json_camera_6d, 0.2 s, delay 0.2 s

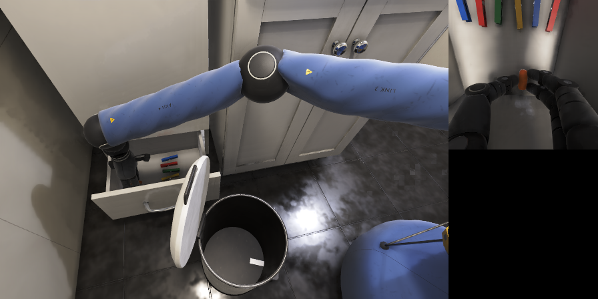R -346 128 888, -4 60 80, 23 78 -58, 13, tips 0 -19 176, 15 16 177, -15 16 177. Camera 859, 5 -58 -82
{"arm": {"position": [-0.346, 0.128, 0.888], "rotation": [0.972, -0.159, 0.171, 0.230, 0.784, -0.576], "gripper": 0.013, "thumb": [0.000, -0.019, 0.176], "index": [0.015, 0.016, 0.177], "middle": [-0.015, 0.016, 0.177]}}

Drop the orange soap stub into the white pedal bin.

{"arm": {"position": [-0.365, 0.123, 0.880], "rotation": [0.972, -0.159, 0.171, 0.230, 0.784, -0.577], "gripper": 0.000, "thumb": [0.000, -0.015, 0.174], "index": [0.015, 0.012, 0.176], "middle": [-0.015, 0.012, 0.176]}}
